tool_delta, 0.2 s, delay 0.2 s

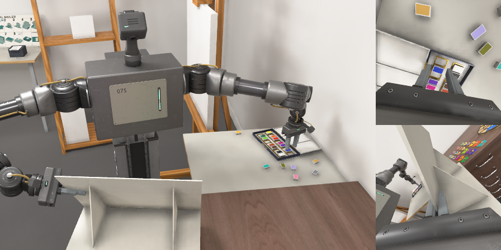R -332 733 826, 96 27 11, -4 50 -87, 3. L 507 949 1398, 0 100 0, -89 0 -46, 38. Base. Camera 1798, 0 51 86, 100 0 0

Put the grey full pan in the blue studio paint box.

R501499500501501500497 L595505494501500476500 B500500500
